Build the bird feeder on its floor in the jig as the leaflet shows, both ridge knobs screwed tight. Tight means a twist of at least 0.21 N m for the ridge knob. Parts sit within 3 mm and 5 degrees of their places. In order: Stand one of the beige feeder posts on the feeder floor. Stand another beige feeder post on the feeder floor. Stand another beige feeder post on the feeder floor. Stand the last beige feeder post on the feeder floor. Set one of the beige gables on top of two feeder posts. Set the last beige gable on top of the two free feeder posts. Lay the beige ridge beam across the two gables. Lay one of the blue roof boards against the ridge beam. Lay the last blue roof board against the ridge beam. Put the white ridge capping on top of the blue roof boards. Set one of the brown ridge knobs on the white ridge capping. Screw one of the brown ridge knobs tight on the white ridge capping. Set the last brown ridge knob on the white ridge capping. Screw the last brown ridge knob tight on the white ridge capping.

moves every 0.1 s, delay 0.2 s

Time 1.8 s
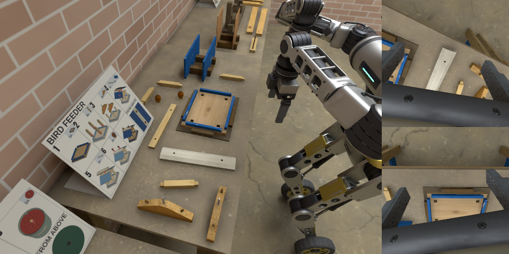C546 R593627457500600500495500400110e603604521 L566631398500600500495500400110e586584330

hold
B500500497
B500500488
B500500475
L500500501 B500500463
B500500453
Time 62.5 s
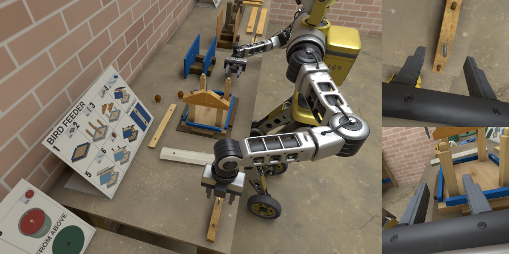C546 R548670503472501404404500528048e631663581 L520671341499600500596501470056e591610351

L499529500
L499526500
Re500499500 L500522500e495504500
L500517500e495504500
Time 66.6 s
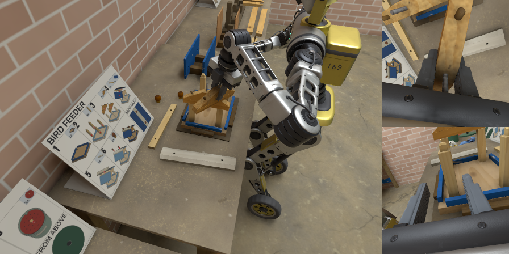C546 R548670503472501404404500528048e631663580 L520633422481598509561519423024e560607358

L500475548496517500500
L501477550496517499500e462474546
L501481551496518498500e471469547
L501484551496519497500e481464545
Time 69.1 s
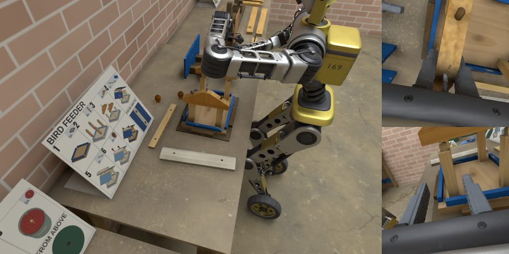C546 R548670503472501404404500528048e631663580 L527651487500600500472500404024e518598416

L500505500
L500507500
L500508500
L500506500
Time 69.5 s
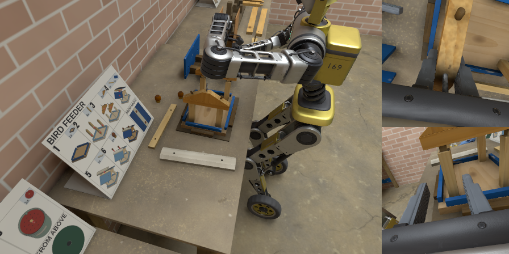C546 R548670503472501404404500528048e631663580 L527653487500600500472500404024e517599416

hold
L500500500
L500500500
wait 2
L500500500500500500524
hold
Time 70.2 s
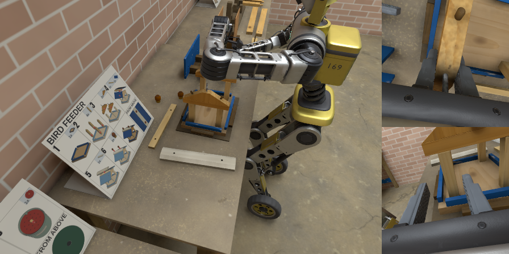C546 R548670503472501404404500528048e631663580 L527656487500600500472500404024e517600416

hold
hold
L500498500
L501489500
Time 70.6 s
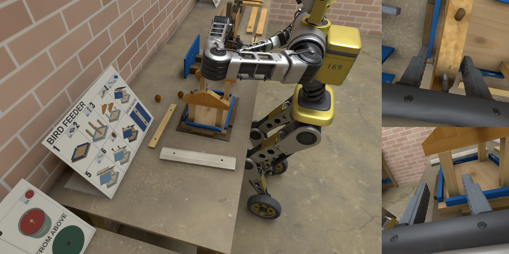C546 R548670503472501404404500528048e631663580 L527656487500600500472500404048e517600416

L501477500
L500467500
L499461500
L496457497500499500500
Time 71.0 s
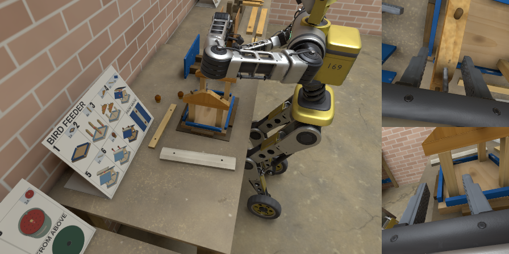C546 R548670503472501404404500528048e631663580 L528651487500600500472500404048e518598416

L490458492500496500508
L477471483500490500500e506487484
L465486475500483500500
L459497471500479500500
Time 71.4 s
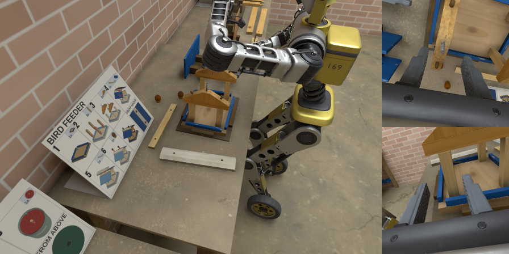C546 R548670503472501404404500528048e631663580 L525632485500600500475500403050e519590415

L458504470500478500500
L458509470499476500500
L459512470499475500500
L460515471500474500500
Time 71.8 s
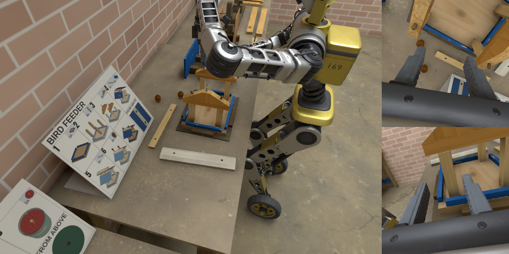C546 R548670503472501404404500528048e631663580 L509630473500600501504501400056e522591404

L461519472500474501500
L462522473500474501500e502507491
L464526474500473500500
L467531477500473500500
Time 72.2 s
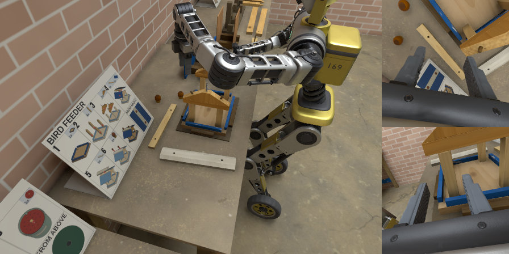C546 R548670503472501404404500528048e631663580 L491636460500600500542500409056e523595398

L471536480500474501500
L476540483500476501500
L480543485500477501500
L484546489500478500500
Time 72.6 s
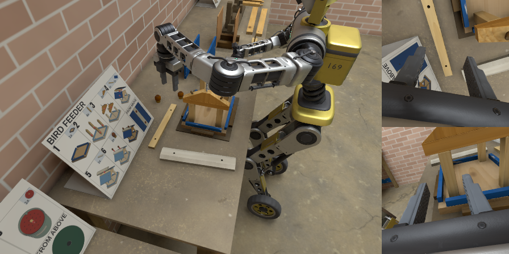C546 R548670503472501404404500528048e631663580 L476650450500600500575500434056e523600396

L488547493500481500500
L493543496500486501500
L497539498500490501500
L499534499
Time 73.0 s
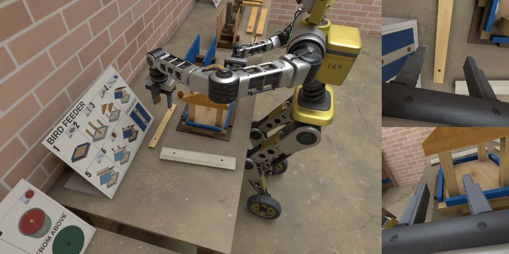C546 R548670503472501404404500528048e631663580 L469670445501600500592499462056e522608397

L499528500500499500500
L499516500
L500505500
hold
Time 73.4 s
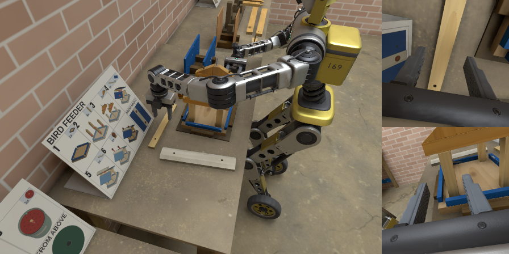C546 R548670503472501404404500528048e631663580 L468685444500600500596500471056e521615399

hold
L500508500
L499516500
L499519500
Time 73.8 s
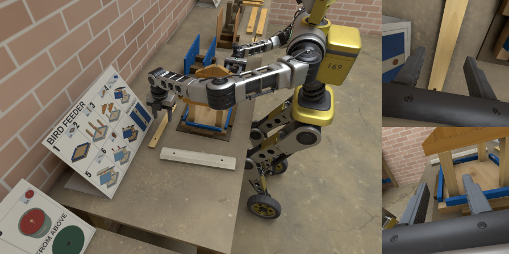C546 R548670503472501404404500528048e631663580 L468687444500600500596500470056e521615399

L500517500
L501514501e499501504
L501510500e499501503
L500505500500500501500
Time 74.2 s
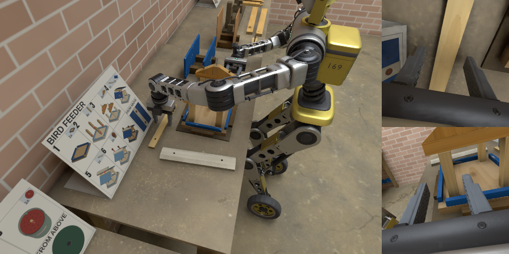C546 R548670503472501404404500528048e631663580 L468694444500600500596500470056e521619400

hold
hold
L499499500500500500460
L499499500500500500460
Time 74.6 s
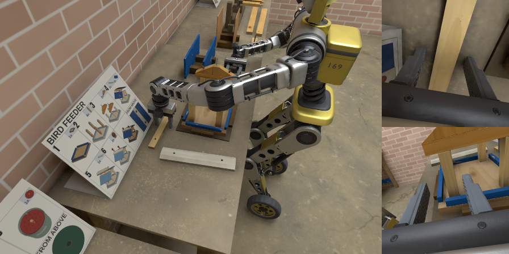C546 R548670503472501404404500528048e631663580 L468697444500600500596500470056e521619401

L500500500500500500460
L500500500500500500473
L500499500
L500495500
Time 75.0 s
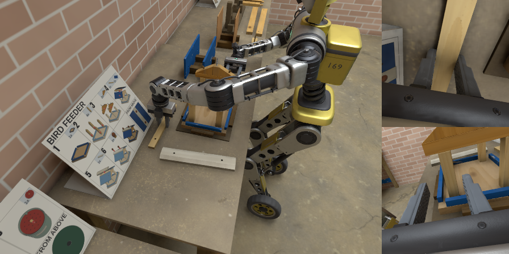C546 R548670503472501404404500528048e631663580 L468697444500600500596500470027e521619401

L500489501
L500481501
L500477500
L500484500
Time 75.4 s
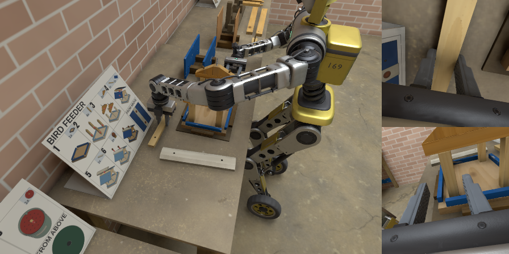C546 R548670503472501404404500528048e631663580 L468693444500600500596500470027e521618401

hold
hold
L500486500
L501470500
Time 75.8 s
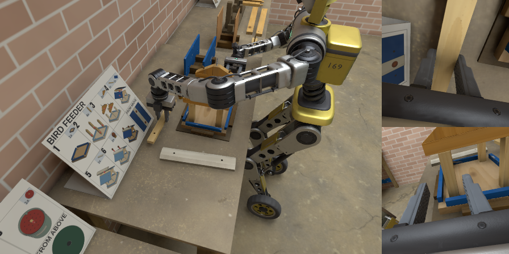C546 R548670503472501404404500528048e631663580 L468688444500600500596500470027e521615399

L501458501
L503454501
L505450503
L507448504
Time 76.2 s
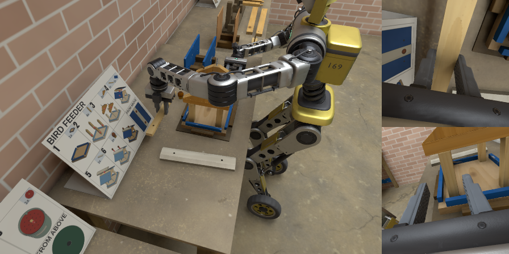C546 R548670503472501404404500528048e631662580 L468674445499600500595501470027e522611397

L511447505
L516448506500499499500e504478497
L522451508e505477497
L528455510
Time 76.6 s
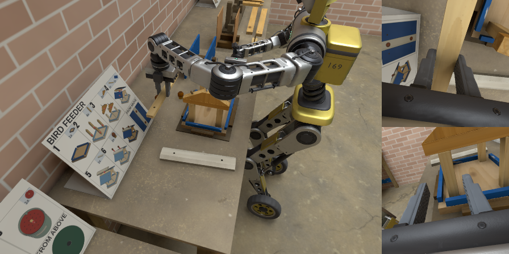C546 R548670503472501404404500528048e631663580 L472651446499600500596501471027e523602395

L534461512
L539467514
L544474516
L547480518500499499500
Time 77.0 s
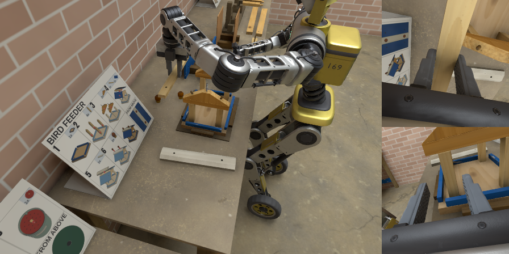C546 R548670503472501404404500528048e631663580 L485632451499600500596501471027e525593393

L548487519
L547493519
L543500517
L537507515
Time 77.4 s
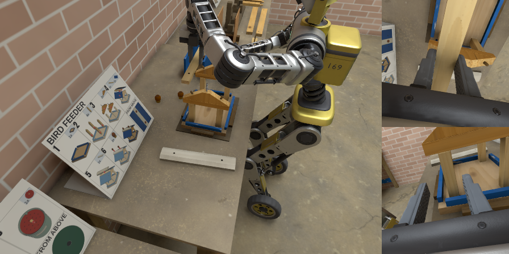C546 R548670503472501404404500528048e631663580 L506624459500600500596500472027e527589393

L525517510e499500503
L513523506
L505522502
L502517500500500500500
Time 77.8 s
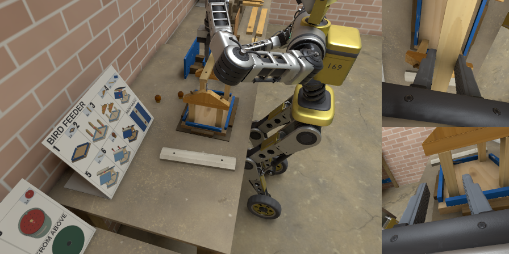C546 R548670503472501404404500528048e631663580 L520629464500600500596500472027e526588394

L501510500
hold
hold
hold
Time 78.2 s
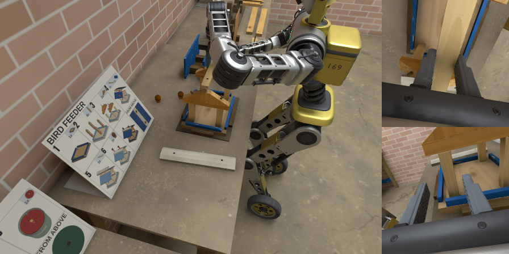C546 R548670503472501404404500528048e631663580 L521635464500600500596500472027e526591393

L499500499
L499502499
L500503500
L501504500
L501505500
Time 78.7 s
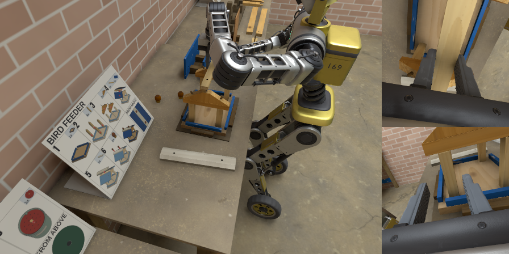C546 R548670503472501404404500528048e631663580 L520635464500600500596500472027e526591393

L500506500
L500508500
L500510500
L500511500
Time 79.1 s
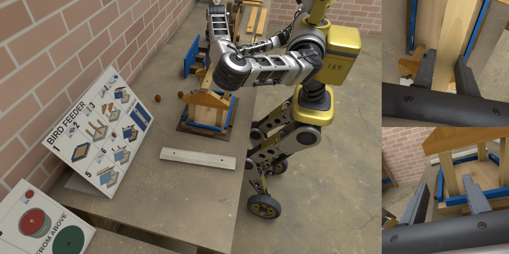C546 R548670503472501404404500528048e631663580 L520637464500600500596500472027e526592393

L500511500
L500511500
L500510500
L500508500
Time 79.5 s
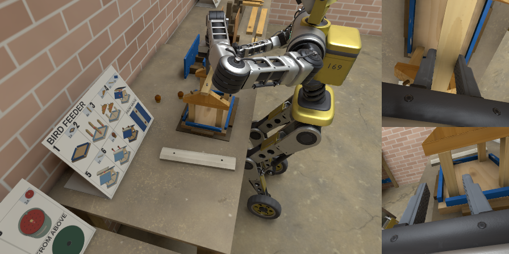C546 R548670503472501404404500528048e631663580 L521642464500600500596500472027e525594393

L500505500
hold
hold
L500501500500500500525
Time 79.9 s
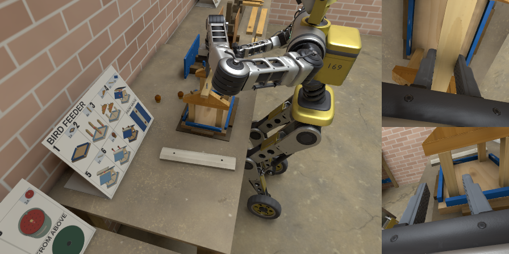C546 R548670503472501404404500528048e631663580 L520646464500600500596500472027e525596393

hold
hold
hold
R498498506502500500492 L500494500
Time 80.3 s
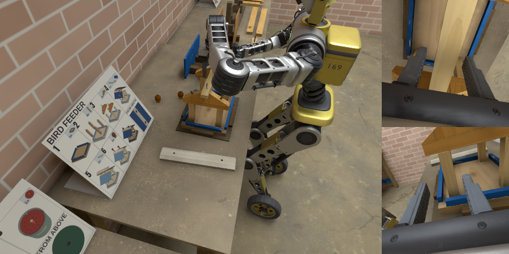C546 R548670503472501404404500528048e631663580 L520646464500600500596500472052e525596393

R494494515506500499500 L500483499
R492490524511500497500 L501477500501499498500
R490489531514500495500 L502478501503499496500
R489488533516500495500 L502481502506498493492
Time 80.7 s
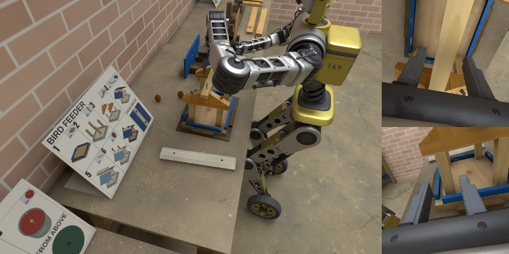C546 R547668507472507404404499528040e630661583 L521641464500600500596500472052e525594393

R489488533517500495500 L503484503509496490500e505499492
R489489532518500495500 L503487505510495487500e505501490
R489490531518500495500 L504488506510495486500
R489490531518500495500 L504489506511495487500
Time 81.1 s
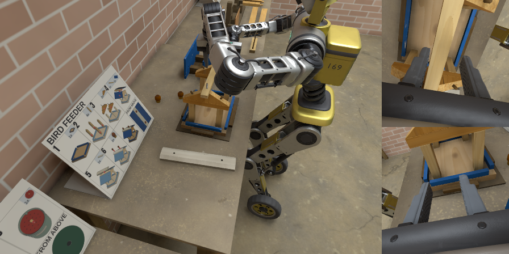C546 R543664520473530408404500528040e626648592 L522634465510599509597492475044e527593390

R490490531518500495500 L505489506511495487500
R491490532518500495500 L505489506511495487500
R490490532518500494500 L504489507511495486500
R490490532518500494500 L504489507511495486500
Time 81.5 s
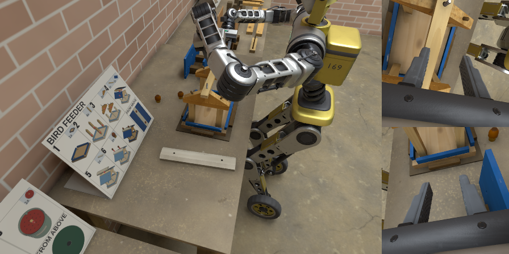C546 R537659536477558422404499528040e620638597 L524628468530591528595474481044e529596387

R489490533518500495500 L504489506510495487500
R489490534518500495500 L504488507511495487500
R488490536518500495500 L503487507511495486500
R487497535517500495500 L503487507511495486500
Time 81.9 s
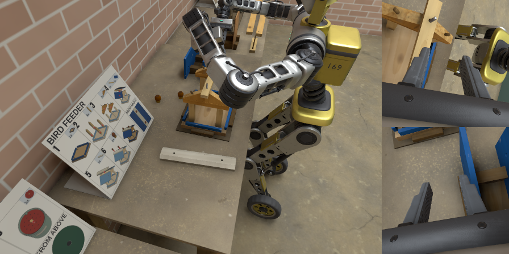C546 R533654550483579441404500528040e612630598 L526623471545577545589458482044e530599383

R486508531516500495500 L504487507511495487500
R489518519513500496500 L504487507510496488500
R493525503507500498500 L503487507509496488500
R497522496503499500500 L502490505507497491500
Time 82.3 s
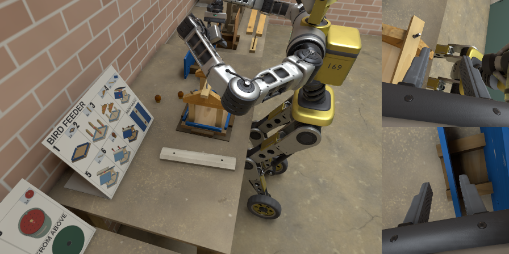C546 R527655565489592463404500528040e603623596 L527617474555558560580444480044e531603381

R500511497 L501495502
hold
hold
hold
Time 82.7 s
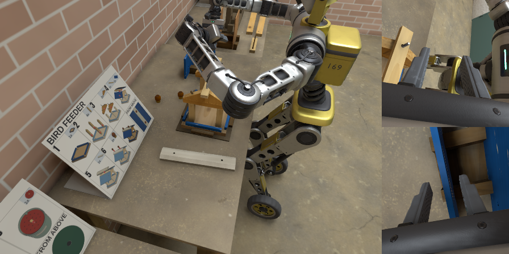C546 R526662564490594467404500527040e601625595 L528613476558547566575438478044e532605380

R498509496
R497519492500501500500
R498522491
R498518492
R499515493
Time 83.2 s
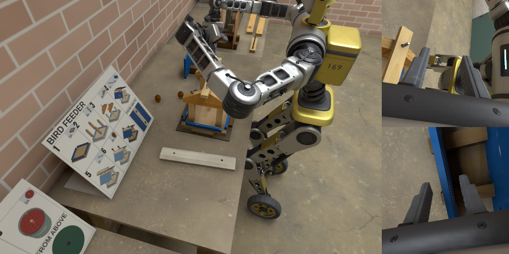C546 R525666562490594467404500528040e601627594 L528613476558547566575438478044e532605380

R499511495
hold
R499501499
R499500500500500500460
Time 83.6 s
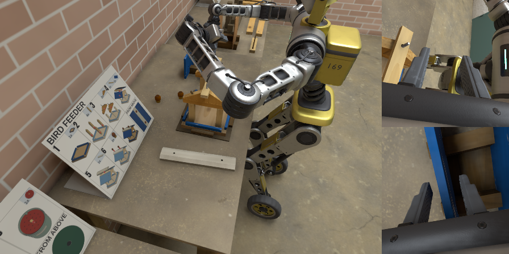C546 R525673559490594467404500528040e600630593 L528613476558547566575438478044e532605380

R500500500
hold
hold
R500499500
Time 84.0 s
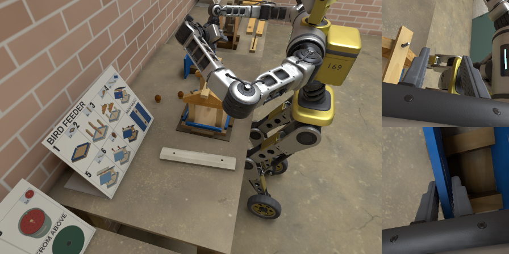C546 R525673559490594467404500528009e600630593 L528613476558547566575438478044e532605380

R500495500
R500488500
R499481500
R500476500
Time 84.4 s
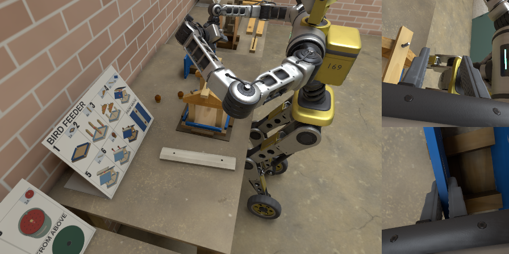C546 R525672559490594467404500528010e600630593 L528614476558547566575438478044e532605380

R500474500
R500476500
R500486500
R500495500
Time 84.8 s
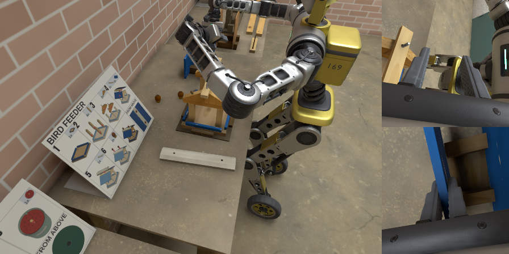C546 R525662559490594467404500528010e599626594 L528613476558547566575438478044e532605380

hold
hold
R500487499499501499500
R500474498496501498500
R503464494492502496500 L500500500
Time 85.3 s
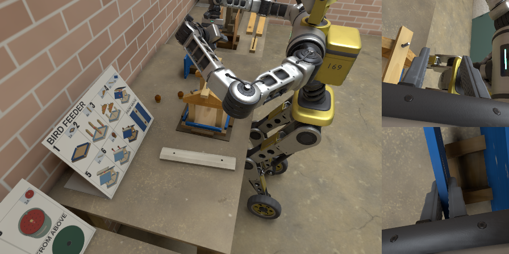C546 R525659559490594467404500528010e598625594 L528613476558547566575438478044e532605380

R506461490489503493500
R509460483487504492500
R512462476485504492500
R516467470484504491500
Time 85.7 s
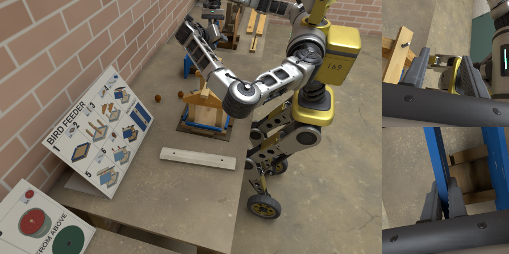C546 R526645557495590457405510531010e595620593 L528613476558547566575438478044e532605380

R518474467484504491500
R519480464484504491500e505505502
R519485463484504491500e508507503
R520489461484504491500
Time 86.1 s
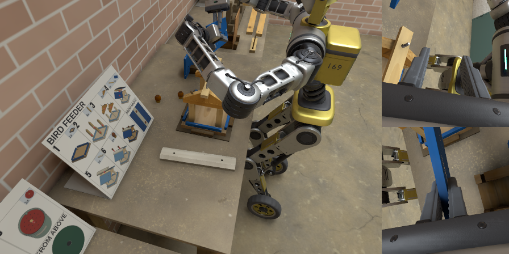C546 R533631544503578437410529532010e594619593 L528614476558547566575438478044e532605380

R520493460484504491500
R519496462485504491500
R518499464487504492500
R516503468489503494500
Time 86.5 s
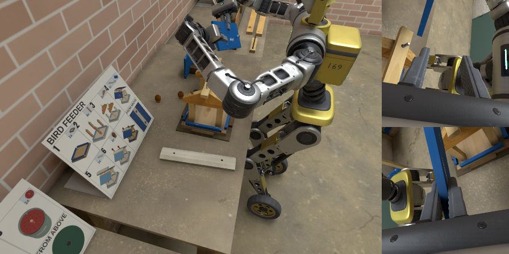C546 R541625527508560420417549529010e598624594 L528614476558547566575438478044e532605380

R514506474491502495500
R511509481494501497500
R507510487497501499500
R504507493
